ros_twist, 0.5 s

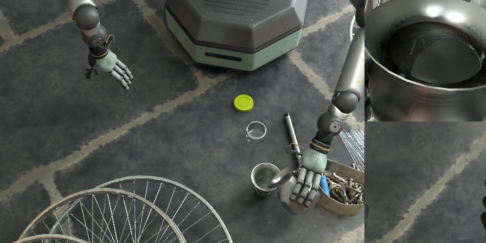R 520 -354 225, 0 0 -100, 0 100 0, 126, tips 0 -75 145, 23 74 147, 0 74 147, -23 74 147. L 770 340 167, 77 -21 -60, -62 -8 -78, 111, tips 0 68 144, 23 -54 147, 0 -61 147, -23 -57 147. Camera 1377 206 1587, -47 -17 -86, -25 97 -6

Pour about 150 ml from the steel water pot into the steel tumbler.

right_twist: {linear: {x: 0.000, y: 0.000, z: 0.000}, angular: {x: 0.00, y: 0.00, z: 0.00}}
right_gripper: {position: 0.126}
right_thumb: {thumb_x: 0.000, thumb_y: 0.000, thumb_z: 0.000}
right_index: {index_x: 0.000, index_y: 0.000, index_z: 0.000}
right_middle: {middle_x: 0.000, middle_y: 0.000, middle_z: 0.000}
right_ring: {ring_x: 0.000, ring_y: 0.000, ring_z: 0.000}
left_twist: {linear: {x: 0.004, y: 0.010, z: 0.044}, angular: {x: -0.54, y: 0.32, z: 0.00}}
left_gripper: {position: 0.097}
left_thumb: {thumb_x: 0.000, thumb_y: 0.000, thumb_z: 0.000}
left_index: {index_x: 0.000, index_y: 0.000, index_z: 0.000}
left_middle: {middle_x: 0.000, middle_y: 0.000, middle_z: 0.000}
left_ring: {ring_x: 0.000, ring_y: 0.000, ring_z: 0.000}
